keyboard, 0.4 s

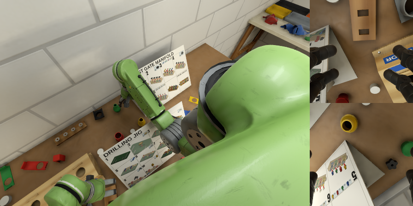R -110 630 361, 0 100 0, -99 0 12, 126, tips 19 -74 147, 18 73 147, -18 74 146, -18 -74 146. L -218 663 -28, 1 100 0, -98 1 -20, 73, tips 18 49 147, 18 -40 142, -18 -40 142, -18 40 143. Base. Camera 815, 0 86 50, 100 0 0

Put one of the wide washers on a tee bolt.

L> a32 f15 w2 e20 x26 thumb 0 -12 -13 index 0 8 -6 middle 0 8 -6 ring 0 -14 -8
